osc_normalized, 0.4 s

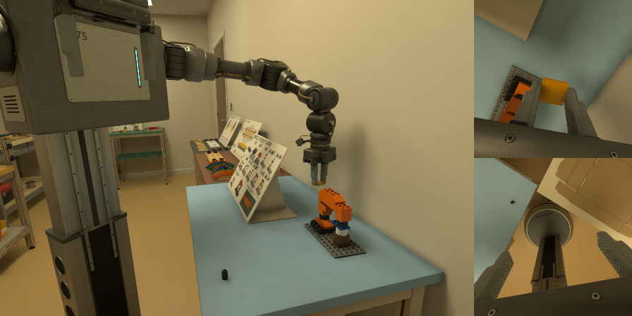R 364 -133 486, 0 0 -100, 0 -100 0, 110. L 510 499 141, 1 1 -100, 50 86 1, 31. Camera 739 -378 439, -53 81 -23, 84 54 -3

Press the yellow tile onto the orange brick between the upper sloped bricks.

[0.000, 0.000, 0.000, 0.000, 0.000, 0.000, -1.00, 0.272, -0.439, 0.278, -0.007, 0.014, -0.373, 0.64]
